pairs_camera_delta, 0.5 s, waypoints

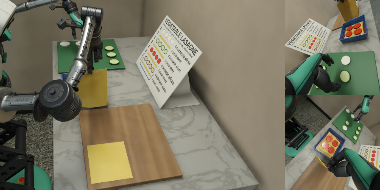R -199 -94 1100, 6 98 19, -27 -17 95, 0, tips 15 42 125, 25 48 125, 7 50 126, -10 43 56, -22 41 51. L -325 -293 1516, -5 82 57, -81 -37 45, 63, tips 15 -8 124, 23 -86 125, 6 -86 125, -10 -40 66, -21 -39 59. Base. Camera 771, 6 -82 -57

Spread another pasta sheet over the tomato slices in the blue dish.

R: position x=-19 y=+8 z=+7 rotation rx=+0.0 ry=-0.6 rz=+0.4 thumb thumb_x=+3 thumb_y=+29 thumb_z=-15 index index_x=-6 index_y=-11 index_z=-5 middle middle_x=-2 middle_y=-16 middle_z=-10 ring ring_x=+0 ring_y=+0 ring_z=+0 little little_x=+1 little_y=-1 little_z=+1 | L: position x=+0 y=+0 z=+0 grip=+1 thumb thumb_x=+0 thumb_y=+0 thumb_z=+0 index index_x=+0 index_y=+0 index_z=+0 middle middle_x=+0 middle_y=+0 middle_z=+0 ring ring_x=+0 ring_y=+0 ring_z=+1 little little_x=+0 little_y=+0 little_z=+0 | base forward=+0 left=+0 turn_left=+0.0
